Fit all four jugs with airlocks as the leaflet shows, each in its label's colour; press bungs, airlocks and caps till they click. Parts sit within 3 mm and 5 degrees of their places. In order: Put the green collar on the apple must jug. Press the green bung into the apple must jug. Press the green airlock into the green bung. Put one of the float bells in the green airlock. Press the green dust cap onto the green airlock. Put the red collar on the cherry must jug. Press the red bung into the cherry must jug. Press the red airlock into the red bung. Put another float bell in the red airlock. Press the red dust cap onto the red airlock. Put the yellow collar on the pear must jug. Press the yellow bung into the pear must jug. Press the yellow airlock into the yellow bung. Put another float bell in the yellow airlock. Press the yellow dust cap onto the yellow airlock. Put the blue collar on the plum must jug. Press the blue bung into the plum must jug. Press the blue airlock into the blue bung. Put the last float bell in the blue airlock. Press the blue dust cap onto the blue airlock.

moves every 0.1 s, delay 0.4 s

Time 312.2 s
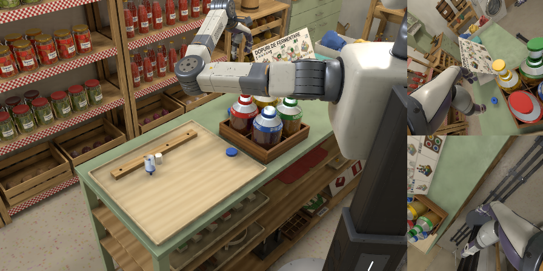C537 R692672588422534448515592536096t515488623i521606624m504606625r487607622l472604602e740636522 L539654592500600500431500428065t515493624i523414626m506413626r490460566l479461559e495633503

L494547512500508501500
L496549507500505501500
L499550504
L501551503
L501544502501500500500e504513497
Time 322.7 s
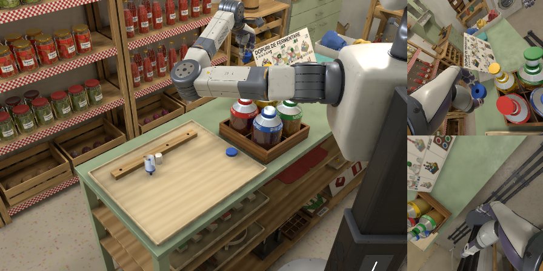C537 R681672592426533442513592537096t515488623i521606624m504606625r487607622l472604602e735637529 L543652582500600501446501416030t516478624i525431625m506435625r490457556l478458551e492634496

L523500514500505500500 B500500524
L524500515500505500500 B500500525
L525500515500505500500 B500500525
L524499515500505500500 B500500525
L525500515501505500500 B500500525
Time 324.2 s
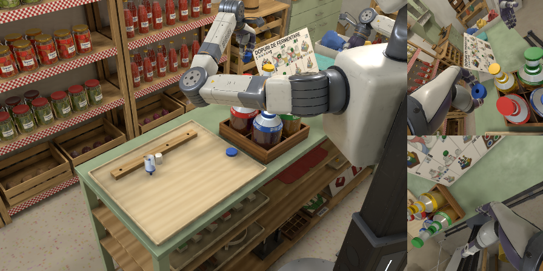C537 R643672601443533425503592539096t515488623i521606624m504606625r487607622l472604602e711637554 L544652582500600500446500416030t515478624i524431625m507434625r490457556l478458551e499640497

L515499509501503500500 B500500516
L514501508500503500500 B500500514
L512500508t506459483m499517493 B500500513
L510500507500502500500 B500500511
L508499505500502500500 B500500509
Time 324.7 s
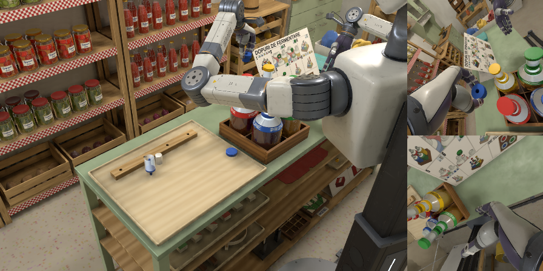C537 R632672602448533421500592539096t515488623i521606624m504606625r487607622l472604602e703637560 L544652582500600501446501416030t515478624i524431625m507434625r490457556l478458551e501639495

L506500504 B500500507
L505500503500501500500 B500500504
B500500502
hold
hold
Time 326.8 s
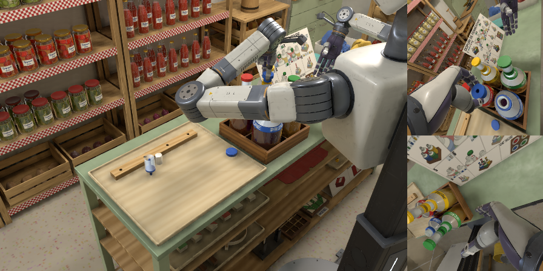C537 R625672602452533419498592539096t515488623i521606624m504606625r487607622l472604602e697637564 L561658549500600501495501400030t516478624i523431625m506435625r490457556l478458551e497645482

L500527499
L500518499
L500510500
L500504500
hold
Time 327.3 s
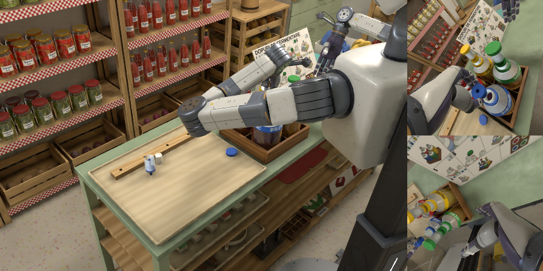C537 R625672602452533419498592539096t515488623i521606624m504606625r487607622l472604602e697637564 L564676545501600501503500400030t516478624i523431625m506435625r490457556l478458551e498654477

hold
Lt503459483
hold
hold
hold
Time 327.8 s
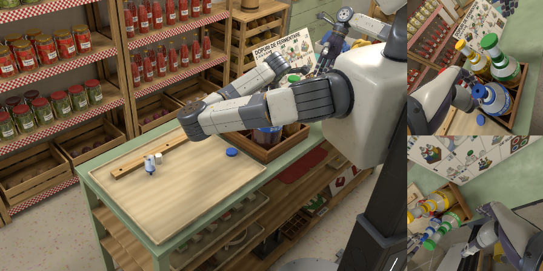C537 R625672602452533419498592539096t515488623i521606624m504606625r487607622l472604602e697637564 L564681545501600501503500400030t516478624i523431625m506435625r490457556l478458551e498656474

hold
L501501499
L501502499
L501503499
L500503500
L500503500
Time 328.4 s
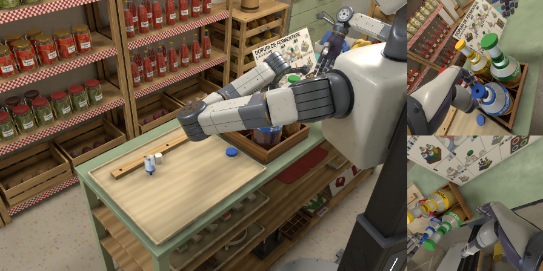C537 R625672602452533419498592539096t515488623i521606624m504606625r487607622l472604602e697637564 L564681545501600501503501400030t514478624i523431625m506434625r490457556l478458551e498656474

L500503500
L500503499
L500504499
L500504500
L500504500
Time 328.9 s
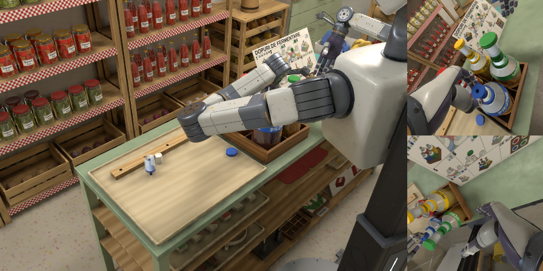C537 R625672602452533419498592539096t515488623i521606624m504606625r487607622l472604602e697637564 L565682544501600501503501400030t514478624i523431625m506434625r490457556l478458551e498657474

hold
hold
hold
L500502500
L500503500
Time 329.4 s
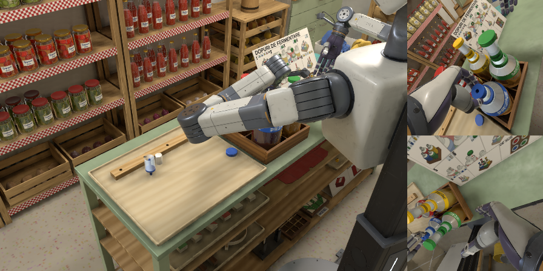C537 R625672602452533419498592539096t515488623i521606624m504606625r487607622l472604602e697637564 L565684544501600501503501400030t514478624i523431625m506434626r490457556l478458551e498657473

L500504500
hold
L499504500
L499504500
L500504500
L500504500
L500505500
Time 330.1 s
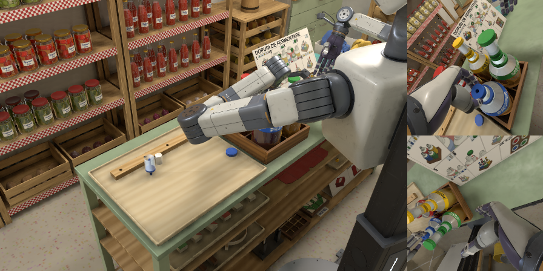C537 R625672602452533419498592539096t515488623i521606624m504606625r487607622l472604602e697637564 L565684544501600501503501400030t514478624i523431625m506434626r490457556l478458551e498657473

L500505500t506459483
L500505500
L500506500
L500507500
L500507499
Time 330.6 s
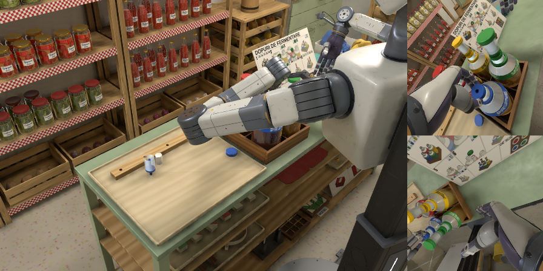C537 R625672602452534419498592539096t515488623i521606624m504606625r487607622l472604602e697637564 L565685544501600501503501400030t514478624i523431625m506434625r490457556l478458551e498658473

L500507499
L500508500
L500509500
hold
L500510500
Lt507459483
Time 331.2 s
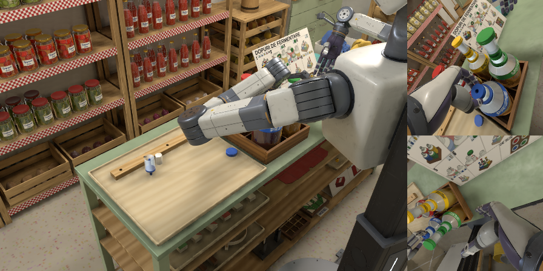C537 R625672602452534419498592539096t515488623i521606624m504606625r487607622l472604602e697637564 L565686544501600501503501400030t514478624i523431625m506434625r490457556l478458551e498658472

L499510500
L499510499
L499511499
hold
L499512499t505459483i498521493m499519491
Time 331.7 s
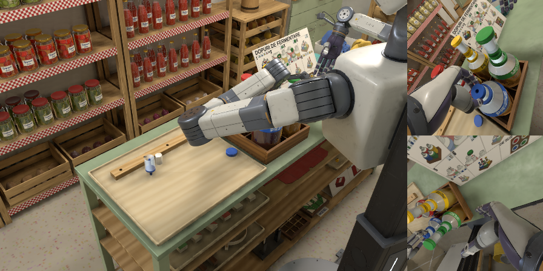C537 R625672602452534419498592539096t515488623i521606624m504606625r487607622l472604602e697637564 L565686544501600502503501400030t514478624i523431625m506435625r490457556l478458551e498659472

L499513499
hold
L498513499
hold
hold
hold
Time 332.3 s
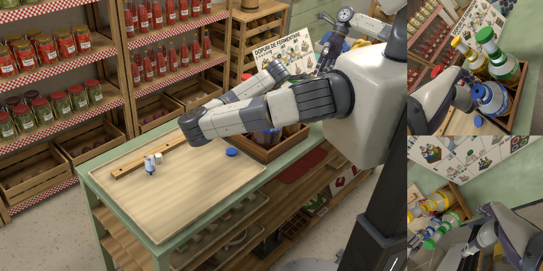C537 R625672602452534419498592539096t515488623i521606624m504606625r487607622l472604602e697637564 L565687544501600502503502400030t514478624i524431625m505435624r490457556l478458551e498659472

hold
L498512499
L499510499
L499509499
L499507499
L499505499
L499504499
L499502500
L499501499
L499499500
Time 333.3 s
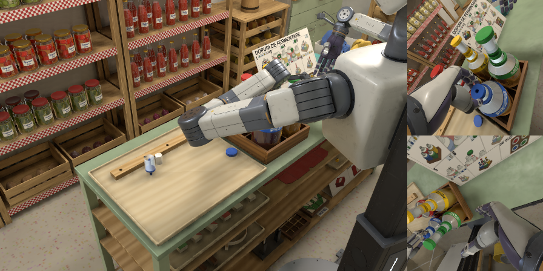C537 R625672602452534419498592539096t515488623i521606624m504606625r487607622l472604602e697637564 L565687544501600502503502400030t514478624i525431625m505435624r490457556l478458551e498659472

L499498500
L499497500
hold
L500496500
hold
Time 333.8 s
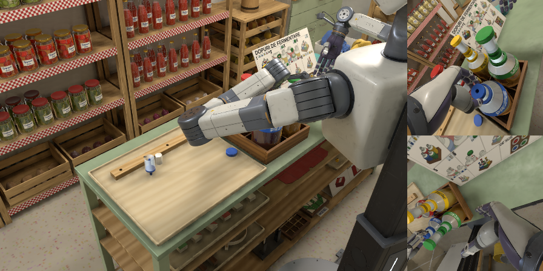C537 R625672602452533419498592539096t515488623i521606624m504606625r487607622l472604602e697637564 L565687544501600501503501400030t514478624i525431625m505435624r490457556l478458551e498659472

L500496500
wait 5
L500496499
hold
hold
L500500499
hold
L500499499
hold
L500500500500500500500
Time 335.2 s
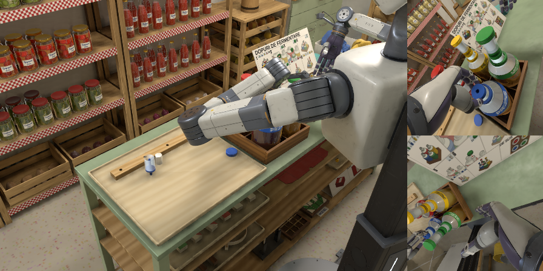C537 R625672602452533419499592539096t515488623i521606624m504606625r487607622l472604602e697637564 L565686544501600500503500400030t514478624i525431625m505435625r490457556l478458551e498658472

hold
hold
hold
hold
hold
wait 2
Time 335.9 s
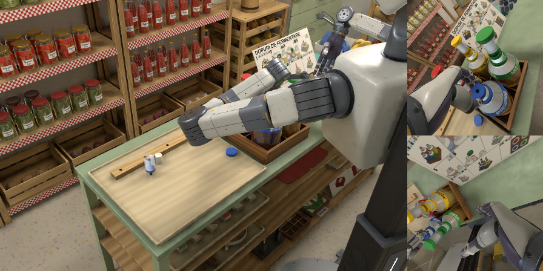C537 R625672602452533419498592539096t515488623i521606624m504606625r487607622l472604602e697637564 L565686544501600501503501400030t514478624i525431625m505435625r490457556l478458551e498659472

Lt504467489i497518495m501516493
Lt501487498i499507499m500506498
L500500500t500501500i500499500m500499500
Lt500503500i500497500m499497500
Lt500504500i500495500m499495500
Lt501513499i500484500m500483500r500501502l500500502
Lt501515500i499484500m501481500r500502506l500501503
Lt501510500i499489500m502485500r500502504l500501504
Lt500503500m501494500r500503504l501502506
Lm501499500r500502504
Li500501500
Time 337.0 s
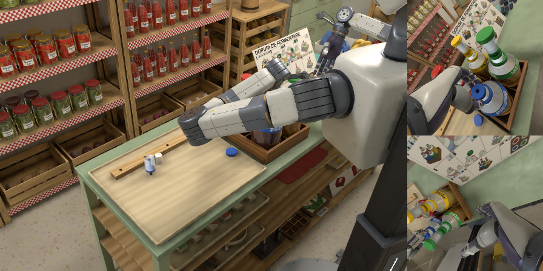C537 R625672602452533419498592539096t515488623i521606624m504606625r487607622l472604602e697637564 L565686544501600501503501400043t514484624i525424626m504428625r490457556l478458551e498659472

hold
Lr500499502l500500501
hold
hold
L499492500
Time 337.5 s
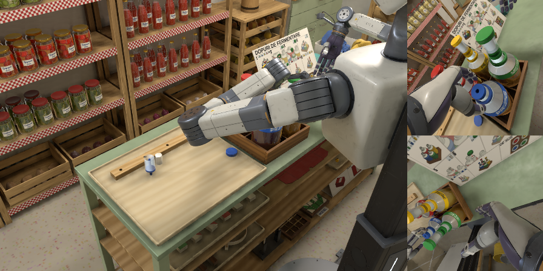C537 R625672602452533419498592539096t515488623i521606624m504606625r487607622l472604602e697637564 L565686544501600501503501400065t515493624i524413626m506414625r490461564l479461558e498659472

L497484499r500500501
L493479497500499500500
L487480495
L475484491500498500500
L464489488500497501500
L456493485499495501500
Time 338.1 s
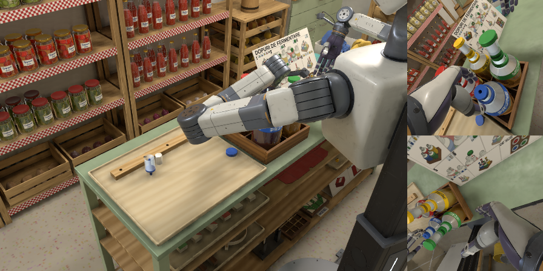C537 R625672602452533419498592539096t515488623i521606624m504606625r487607622l472604602e697637564 L564682544501600501503501400064t515493624i524414626m506414625r490460566l479461559e498657473

L453495484499495500500
L453499484499495500500
L454503485500495501500
L454505484500495501500
L453506483500494500500
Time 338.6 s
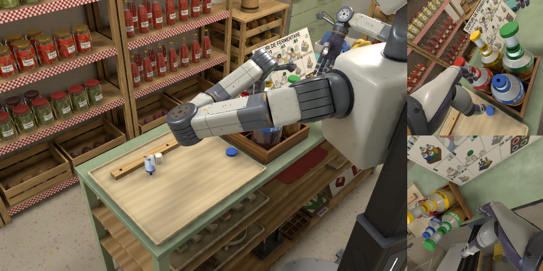C537 R625672602452533419498592539096t515488623i521606624m504606625r487607622l472604602e697637564 L548676539500600500509500400064t515493624i524414626m506414625r490460566l479461559e491650462

L454507482500494500500
L455509481500494500500
L455510481500494500500
L455510481500494500500
L456510481500494500500
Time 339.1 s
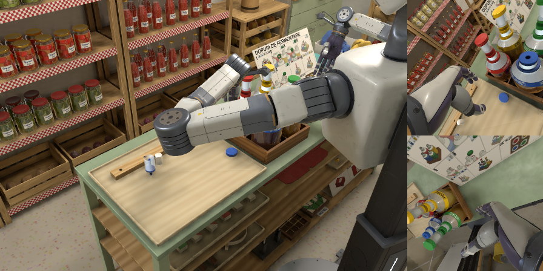C537 R625672602452533419498592539096t515488623i521606624m504606625r487607622l472604602e697637564 L524678531500600500518500402064t515493624i524414626m506414625r490460566l479461559e485639439

L456510482500494500500
L455510483500494500500
L454510483500494500500
L455511482500494500500
L455514481500494500500
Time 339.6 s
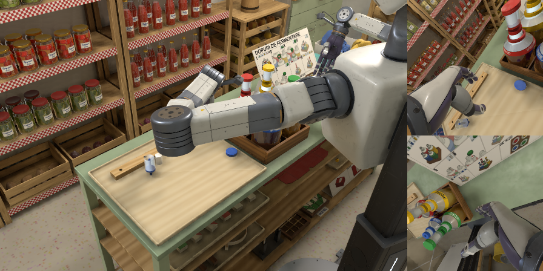C537 R625672602452533419498592539096t515488623i521606624m504606625r487607622l472604602e697637564 L502683522500600500528500404064t515493624i524414626m506414625r490460566l479461559e486625420

L456516481500495500500
L457517482500495501500
L458517483500495501500
L459518484500495500500
L461520484500495500500
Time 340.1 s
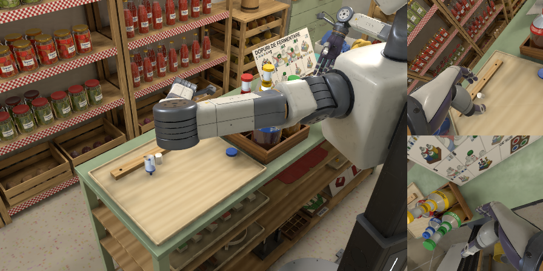C537 R625672602452533419498592539096t515488623i521606624m504606625r487607622l472604602e697637564 L479689514500600500537500407064t515493624i524414626m506414625r490460566l479461559e488615413

L465523485500496500500
L477524490
L486526494500499501500
L495524498500499501500
L498519499
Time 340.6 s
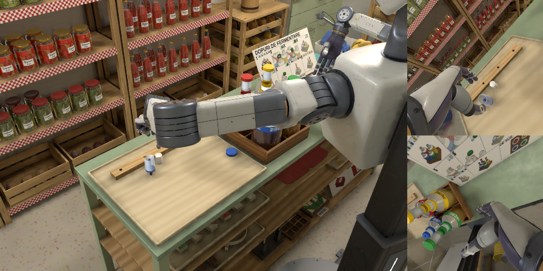C537 R625672602452533419498592539096t515488623i521606624m504606625r487607622l472604602e697637564 L458698506500600500545500411064t515493624i524414626m506414625r490460566l479461559e488614412

L500510500
L500503500
L500500500
hold
hold
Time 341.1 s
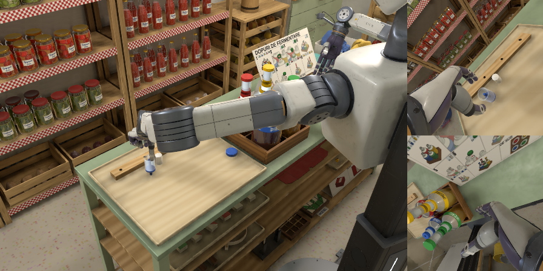C537 R625672602452533419498592539096t515488623i521606624m504606625r487607622l472604602e697637564 L453709504500600500547500412064t515493624i524414626m506414625r490460566l479461559e487619415

L501504500
L501509500
L501514500
L500516500
L500517500
L499517500
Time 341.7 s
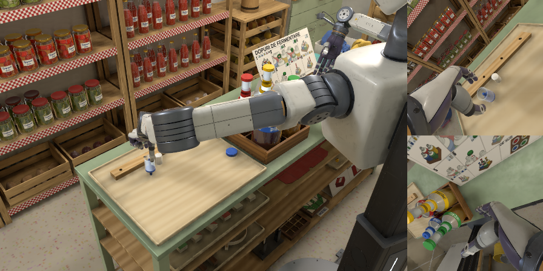C537 R625672602452533419498592539096t515488623i521606624m504606625r487607622l472604602e697637564 L453711504499600500547500412064t515493624i524414626m506414625r490460566l479461559e487620415

L500516500
L500514500
L499510500
L500508500
hold
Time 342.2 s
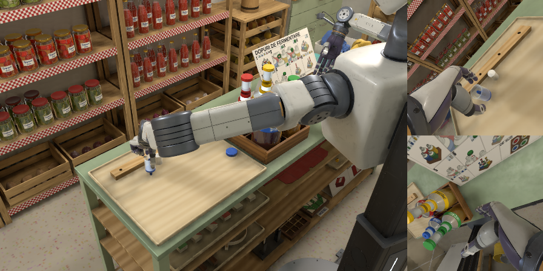C537 R625672602452533419498592539096t515488623i521606624m504606625r487607622l472604602e697637564 L453719504500600500547500412064t515493624i524414626m506414625r490460566l479461559e487624417

hold
hold
Lt500494500i500504500m500505500
hold
Lt500494500i500504500m500505500
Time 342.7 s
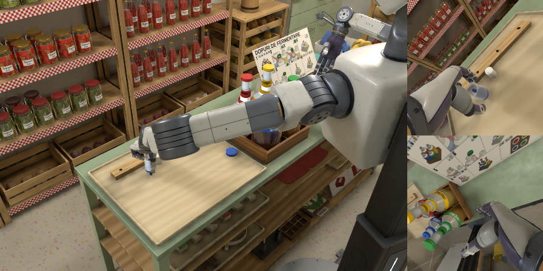C537 R625672602452533419498592539096t515488623i521606624m504606625r487607622l472604602e697637564 L453723503499600500547500412064t515493624i524414626m506414625r490460566l479461559e486628418

Lt500495500i500505500m500505500
Lt500496500i500505500m500505500
Lt500496500i500505500m500505500
Lt500496500i500505500m500505500
Lt500496500i500506500m500505500
Li500506500m500505500
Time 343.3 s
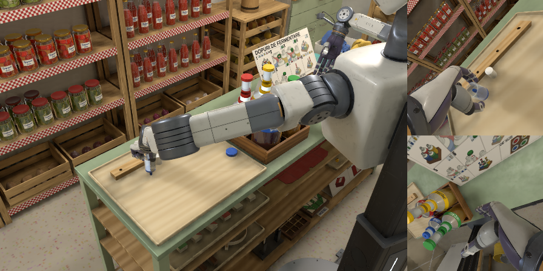C537 R625672602452533419498592539096t515488623i521606624m504606625r487607622l472604602e697637564 L453723503499600500547500412051t515486624i524420626m506420625r490460566l479461559e486627418

Lt500497500i500506500m500505500
Lt500497500i500506500m500505500
Lt500496500i500506500m500505500
Lt500501500i500502499m500505500
Lm500505500
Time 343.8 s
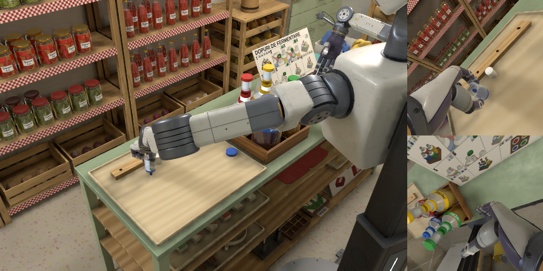C537 R625672602452533419498592539096t515488623i521606624m504606625r487607622l472604602e697637564 L453723503499600500547500412038t515481624i524428626m506428625r490460566l479461559e486627418

Lm500505500
Lt501494500i499503500m500500499r500500499
Lt501490499i499505500m500500499r500500497l500500498
Li499504500
Lt500486497i499508498m500505498r500500497l501500497
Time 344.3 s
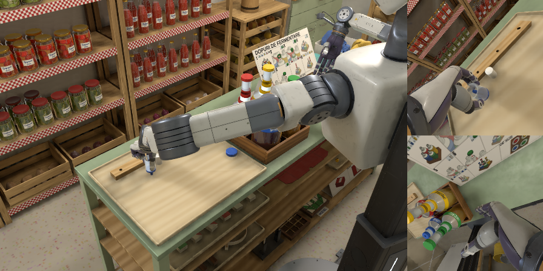C537 R625672602452533419498592539096t515488623i521606624m504606625r487607622l472604602e697637564 L453723503499600500547500412033t515482624i524432625m506435625r490460566l479461559e486627418

Lt501478494i498513496m500510496r500500497
Lt502472492i498516495m499513495r500500497l501499498
Lt503473492r500500497l500500498
Lt504472492i498517495m499513495r500500497l500500498
Ll500500498
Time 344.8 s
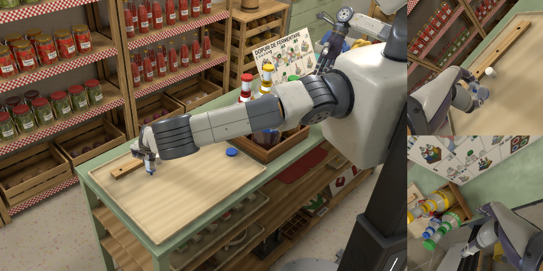C537 R625672602452533419498592539096t515488623i521606624m504606625r487607622l472604602e697637564 L453723503499600500547500412031t514479624i524432626m506434625r490460563l479460557e486627418

Lr500499497l500499498
hold
hold
L500494500i498516495m500511496r499499499l500499498
L500486500
L500476499
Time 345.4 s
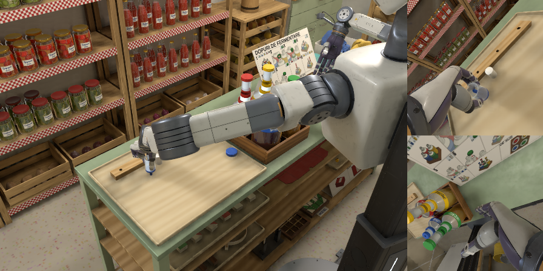C537 R625672602452533419498592539096t515488623i521606624m504606625r487607622l472604602e697637564 L453723503499600500547500412029t514479624i524434626m506436625r490460558l479460553e486627418

L502469499r500498499
L502461500
L505457502
L512460505500502499500
L521466509500503499500
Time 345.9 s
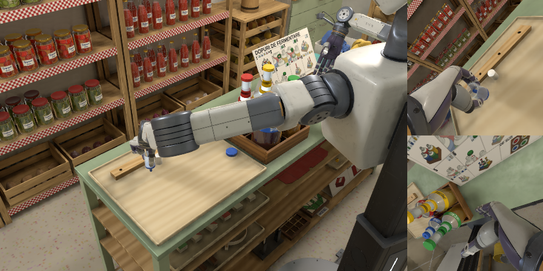C537 R625672602452533419498592539096t515488623i521606624m504606625r487607622l472604602e697637564 L453716503499600500547500412029t514478624i525434626m506436625r490459557l478458551e487624417

L530472513500504499500e503492493
L536475515500504500500
L540477517500504500500
L540478517500504500500t505467489i497518494m500513495
L539478517500505500500t505464487i497520493m500515494
